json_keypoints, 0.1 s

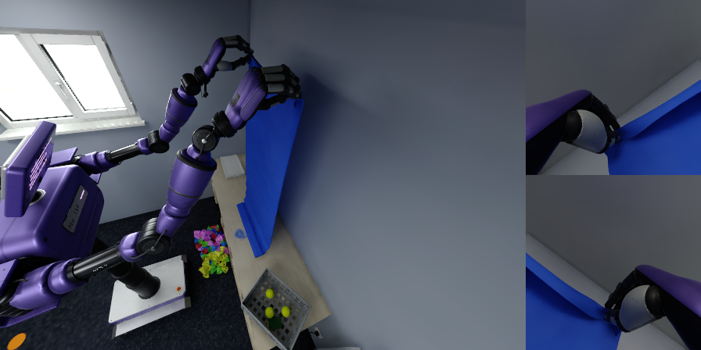R 1111 -229 2226, 100 0 -8, 8 0 100, 3, tips 27 73 217, 38 101 222, 7 103 220, -22 92 213, -48 95 191. L 1112 246 2227, 100 0 -8, -8 0 -100, 1, tips 27 -85 214, 37 -113 220, 7 -110 221, -22 -106 213, -48 -109 191. Camera 765 -797 2450, 31 64 -70, 93 -37 8
{"right": {"points": [991.6, -229.3, 2236.0, 1110.2, -229.4, 2214.5, 1112.1, -229.3, 2237.4], "thumb": [27.1, 72.7, 217.0], "index": [38.1, 101.0, 221.9], "middle": [7.0, 102.8, 220.0], "ring": [-21.8, 91.9, 212.7], "little": [-47.7, 95.5, 190.6]}, "left": {"points": [992.3, 246.8, 2236.8, 1111.1, 246.5, 2216.7, 1112.8, 246.4, 2237.3], "thumb": [26.8, -84.7, 213.9], "index": [37.2, -113.4, 219.8], "middle": [6.7, -109.8, 220.6], "ring": [-22.2, -105.7, 212.7], "little": [-47.9, -109.4, 191.2]}}

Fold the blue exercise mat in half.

{"right": {"points": [963.1, -230.5, 2268.4, 1082.9, -231.4, 2256.3, 1083.3, -231.5, 2276.3], "thumb": [29.2, 99.2, 207.0], "index": [35.6, 77.3, 213.1], "middle": [7.5, 94.4, 216.0]}, "left": {"points": [963.7, 250.3, 2268.5, 1083.5, 250.7, 2256.3, 1083.9, 250.9, 2276.3], "thumb": [29.6, -102.0, 206.6], "index": [36.3, -99.7, 215.6], "middle": [7.1, -100.0, 216.4]}}
